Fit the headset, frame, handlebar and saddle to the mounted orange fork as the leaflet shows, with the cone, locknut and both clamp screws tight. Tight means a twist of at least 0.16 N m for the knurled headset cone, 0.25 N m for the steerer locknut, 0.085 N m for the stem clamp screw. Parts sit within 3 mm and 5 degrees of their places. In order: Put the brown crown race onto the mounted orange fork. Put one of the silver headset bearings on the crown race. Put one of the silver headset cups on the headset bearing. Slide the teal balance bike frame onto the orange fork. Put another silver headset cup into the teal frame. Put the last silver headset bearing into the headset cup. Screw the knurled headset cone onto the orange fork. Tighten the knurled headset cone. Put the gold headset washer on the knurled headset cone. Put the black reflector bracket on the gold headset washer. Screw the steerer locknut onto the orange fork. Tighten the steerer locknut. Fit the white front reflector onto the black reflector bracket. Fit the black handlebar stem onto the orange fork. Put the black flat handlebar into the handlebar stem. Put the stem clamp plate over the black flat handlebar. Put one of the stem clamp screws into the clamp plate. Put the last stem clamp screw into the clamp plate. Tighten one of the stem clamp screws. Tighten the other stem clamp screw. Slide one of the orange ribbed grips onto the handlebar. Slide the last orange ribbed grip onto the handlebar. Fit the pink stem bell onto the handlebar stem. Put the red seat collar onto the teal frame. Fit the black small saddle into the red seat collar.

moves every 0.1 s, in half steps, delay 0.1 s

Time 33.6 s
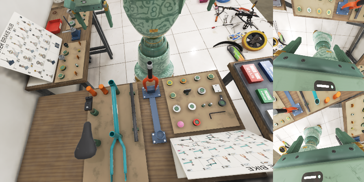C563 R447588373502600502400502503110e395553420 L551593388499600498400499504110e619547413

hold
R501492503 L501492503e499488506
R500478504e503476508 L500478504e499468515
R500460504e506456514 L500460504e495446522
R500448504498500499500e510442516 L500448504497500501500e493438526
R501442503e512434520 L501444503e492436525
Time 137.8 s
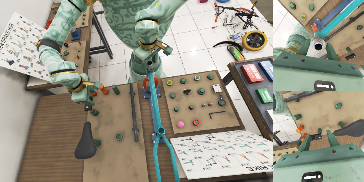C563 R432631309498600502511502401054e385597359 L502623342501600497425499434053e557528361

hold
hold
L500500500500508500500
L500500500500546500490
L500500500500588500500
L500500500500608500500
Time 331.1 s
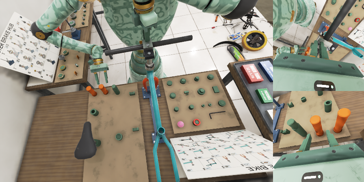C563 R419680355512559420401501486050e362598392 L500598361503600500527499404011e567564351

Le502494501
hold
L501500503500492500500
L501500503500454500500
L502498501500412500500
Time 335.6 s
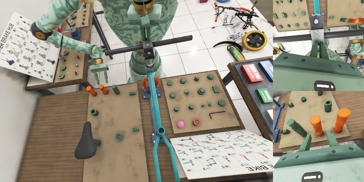C563 R419680355512559420401501486050e362598392 L498598357499600498405500531008e567524366

L501498503502612501500
L501498503502614501500
L502498501502612501500
L502498501502614501500
L502498501500614500500e499560477
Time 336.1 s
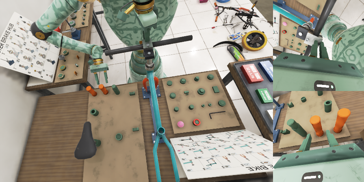C563 R419680355512559420401501486050e362598392 L496598359498600501477499597008e570538358

L502498501500614500500
L502498501500614500500
L502498501500614500500
L502498501500614500500e489560486
L500498500502612501500
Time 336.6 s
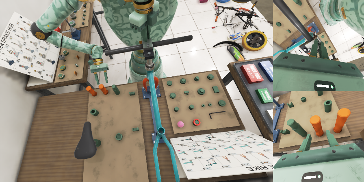C563 R419680355512559420401501486050e362597392 L496598361500600502573498568008e569552353

L500498500502612501500
L500498500499614502500e493528496
L500498500499612502500e498510499
L500498500500614500500e498504499
L500498500500616500500e504496500
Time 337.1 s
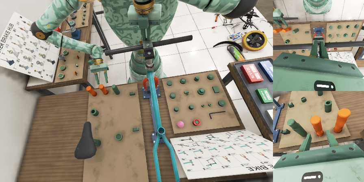C563 R420680355512559420401501486050e362597392 L499598362502600502596499473008e567563351

L500498500500614500500e502492501
L500498500500614500500e500500500
L500498500500612500500e500502500
L500498500502606501514e500502500
L500498500502566501511
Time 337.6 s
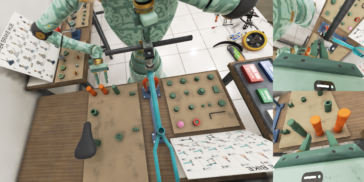C563 R419680355512559420401501486050e362597392 L501598361503600499526499403011e567563351

L500500500500526500500
L499500502
L499500502500492500500
L499498502500454500500
L502498501500412500500
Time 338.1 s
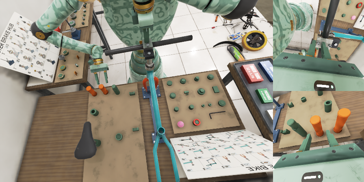C563 R419680355512559420401501486050e362598392 L500598360503600499511499401019e567563351

L502498501500390500500
L500498500500386500500
L500498500500386500500
L500498500500388500500
L501498503498388499500
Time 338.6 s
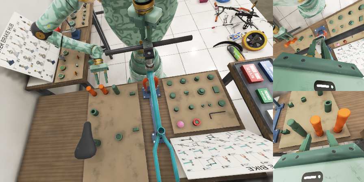C563 R419680355512559420401501486050e362598392 L499598362502600502589499455019e570549354

L501498503498386499500e501448519
L499500502500386500500
L500500500500386500500
L500498500500388500500
L501498503500388500500
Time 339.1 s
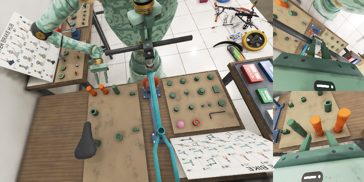C563 R419680355512559420401501486050e362598392 L497598361500600503584498554019e570535359

L501498503498388499500
L502498501498386499500
L500498500500386500500
L500498500500388500500
L500500500500386500500e473444543
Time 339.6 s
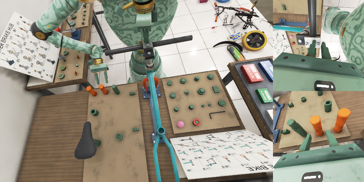C563 R419680355512559420401501486050e362598392 L496598359498600501497499600019e567521367

L499500502500388500500e477456535
L499498502498386499500e489480517
L502498501498386499500e498496504
L503500499499388502500e501498503
L500500500499388502500e503500499
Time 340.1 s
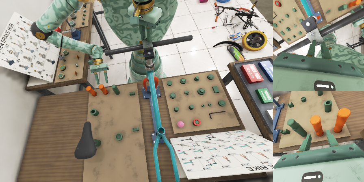C563 R419680355512559420401501486050e362598392 L498598357499600499413500549019e562513374

L499498502500386500500e501502498
L500498500500386500500e500500500
L500500500500386500500e498496504
L502500501500392500500e497494505
L501500503500432500500
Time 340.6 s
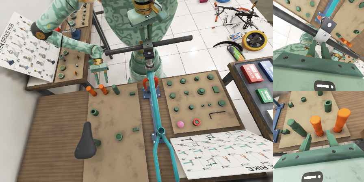C563 R419680355512559420401501486050e362598392 L500598358501600498413499450019e562512374

L499500502500476500500
L500498500
L500498500
L500498500500500500481
hold
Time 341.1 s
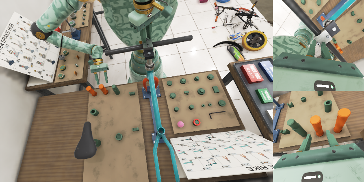C563 R419680355512559420401501486050e362598392 L500598358501600498425500434019e561511375

hold
L500500500
L500500500500508500500
L500500500500542500500
L500500500500580500500
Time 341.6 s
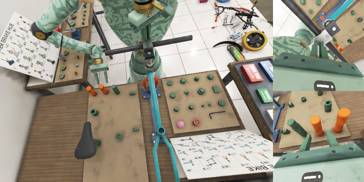C563 R419680355512559420401501486050e362598392 L500598358501600498422500438008e561511375

L500500500499598502500
L500500500499602502500
L500500500502602501500
L500500500502602501500
L500500500502602501500
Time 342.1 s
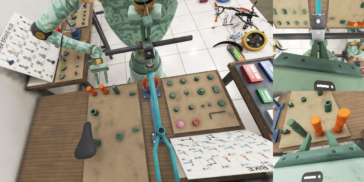C563 R419680355512559420401501486050e362598392 L498598357499600498402499522008e567522366

L500500500500602500500
L500500500500602500500
L500500500500602500500e509554473
L500500500500604500500
L500500500502602501500
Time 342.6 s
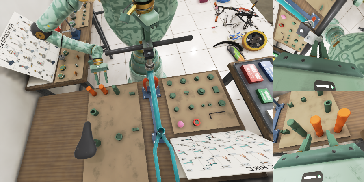C563 R419680355512559420401501486050e362597392 L496598358498600500460499591008e570536359

L500500500502602501500
L500500500500594500500e500552482
L500498500499562502500
hold
hold
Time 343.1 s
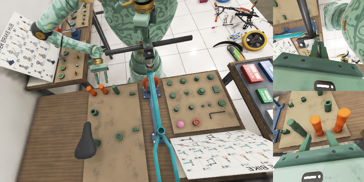C563 R419680355512559420401501486050e362598392 L496598360498600502532499595008e570548355

hold
L500498500500500500515
L500498500500500500511
hold
hold
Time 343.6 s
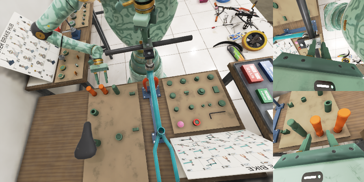C563 R419680355512559420401501486050e362597392 L496598360498600502532499595019e570548354

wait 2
L503488481
L507478461
L506492454
L508510455
L504514475
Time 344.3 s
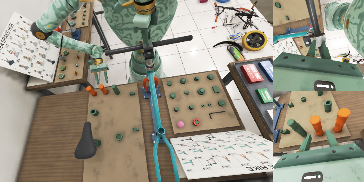C563 R419680355512559420401501486050e362597392 L497595354498600502532499595019e571548355

hold
hold
hold
hold
hold
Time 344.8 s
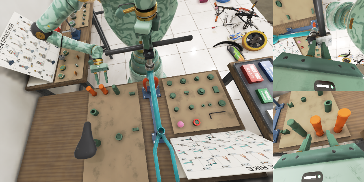C563 R419680355512559420401501486050e362598392 L497597350498600502532499595019e571550354

L500498500500460500500
L500498500500422500500
L501498503500406500500e500458513
L501500503501406498500
L500500500500406500500
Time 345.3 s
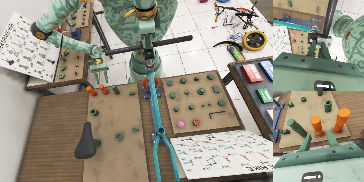C563 R419680355512559420401501486050e362597392 L497597349498600501488499599019e572544356

L500500500500404500500
L502498501500404500500
L502498501500404500500
L499498502500406500500
L499498502500406500500
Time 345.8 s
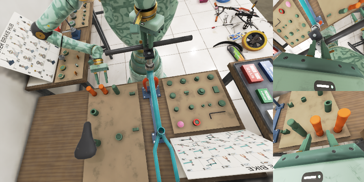C563 R419680355512559420401501486050e362597392 L499597348498600499416499554019e570531361

L500498500500404500500
L500498500500410500500e486466522
L500498500500444500500
L500498500500478500500
hold
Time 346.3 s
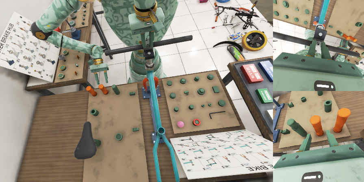C563 R419680355512559420401501486050e362598392 L500597348500600498402499482019e567522367

L501500503500502500481
L501500503500502500500
hold
hold
L500500500500508500500
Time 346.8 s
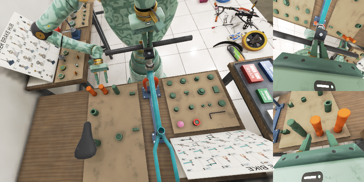C563 R419680355512559420401501486050e362597392 L500597348500600498402499480008e567522367

L500500500500546500500
L500500500500588500500
L500500500499610502500
L500500500501614503500
L500500500502612501500
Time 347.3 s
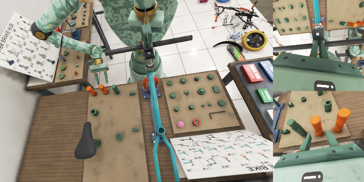C563 R419680355512559420401501486050e362597392 L499597348499600499406499533008e569529363

L500500500500612500500
L500500500499612502500
L500500500500614500500
L500500500500614500500e502558479
L500500500500614500500
